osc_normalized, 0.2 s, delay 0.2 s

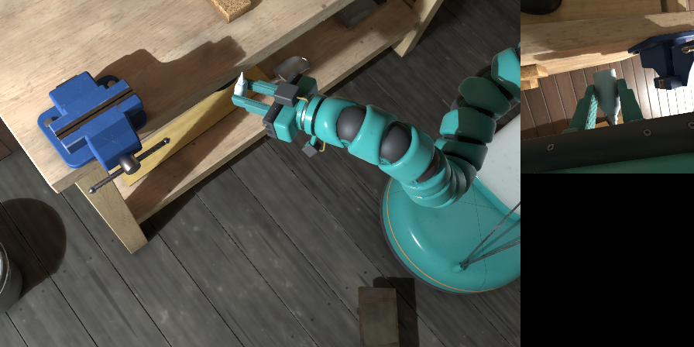R 666 -486 959, 35 -87 -34, 93 38 0, 28. Camera 977 -160 1732, -28 -23 -93, -77 63 8

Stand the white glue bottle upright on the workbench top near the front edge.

[0.024, -0.077, -0.005, 0.000, 0.000, 0.000, 0.54]
